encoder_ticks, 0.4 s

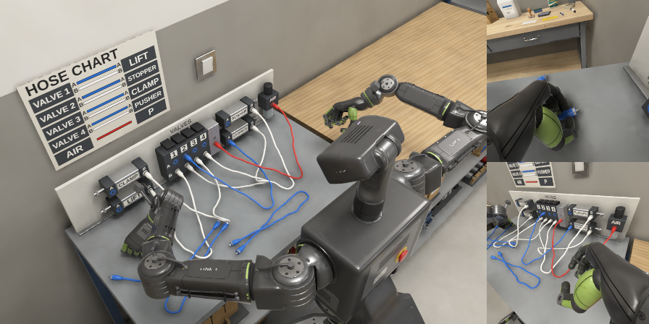R joints 75 99 -69 109 137 -60 0, 366 -339 182, -18 65 -74, 96 26 0, 14, tips 17 27 106, 17 68 108, 6 43 74, -10 40 66, -21 39 60. L joints 80 42 -95 83 45 -99 157, 581 365 -2, 42 12 -90, 27 -96 0, 3, tips 18 -32 106, 19 -56 107, 7 -44 72, -10 -40 64, -21 -39 58. Torso joints 377. Base. Camera -284 616 1147, 55 -46 -70, -67 -74 -4
2903,3177,1259,3288,3604,1366,2044,14,17,27,106,17,68,108,6,43,74,-10,40,66,-21,39,60,2963,2521,964,2988,2563,921,3840,3,18,-32,106,19,-56,107,7,-44,72,-10,-40,64,-21,-39,58,377,0,0,2048

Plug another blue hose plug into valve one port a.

2904,3178,1259,3289,3605,1367,2044,14,17,26,106,18,68,108,6,43,74,-10,40,66,-21,39,59,2990,2534,984,3008,2577,891,3816,0,18,-40,102,20,-49,103,7,-44,69,-10,-40,61,-20,-39,55,378,0,0,2048
